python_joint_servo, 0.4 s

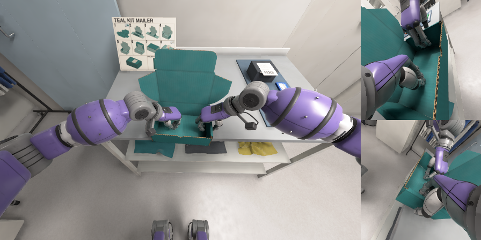R joints 73 52 -67 110 78 -56 -33, 438 -115 866, 8 -6 -100, 17 98 -5, 28, tips 15 24 124, 24 67 125, 6 68 125, -10 41 58. L joints 68 39 -67 107 52 -55 0, 460 35 837, 5 2 -100, -50 87 -1, 0, tips 15 -46 123, 21 -51 124, 5 -47 123, -10 -43 56. Torso joints 451. Base. Head 0 54. Camera 148 0 1327, 58 0 -81, 0 -100 0
right.servo_j([1.276, 0.908, -1.170, 1.912, 1.361, -0.980, -0.584])
right.gripper.move(0.028)
right.move_thumb(0.015, 0.024, 0.124)
right.move_index(0.024, 0.067, 0.125)
right.move_middle(0.006, 0.068, 0.125)
right.move_ring(-0.010, 0.041, 0.058)
left.servo_j([1.181, 0.676, -1.161, 1.865, 0.903, -0.952, 0.001])
left.gripper.move(0.000)
left.move_thumb(0.015, -0.046, 0.123)
left.move_index(0.021, -0.051, 0.124)
left.move_middle(0.005, -0.047, 0.123)
left.move_ring(-0.010, -0.043, 0.056)
torso.move(0.451)
base.move(0.000, 0.000, 0.000)
head.move(0.001, 0.951)

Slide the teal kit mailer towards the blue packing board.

right.servo_j([1.271, 0.902, -1.175, 1.891, 1.370, -0.981, -0.598])
right.move_thumb(0.015, 0.025, 0.124)
right.move_index(0.024, 0.068, 0.126)
right.move_ring(-0.010, 0.040, 0.073)
left.servo_j([1.177, 0.674, -1.166, 1.853, 0.902, -0.949, -0.005])
left.move_thumb(0.021, -0.082, 0.100)
left.move_index(0.019, -0.035, 0.116)
left.move_middle(0.004, -0.032, 0.113)
left.move_ring(-0.010, -0.042, 0.056)
head.move(0.003, 0.950)
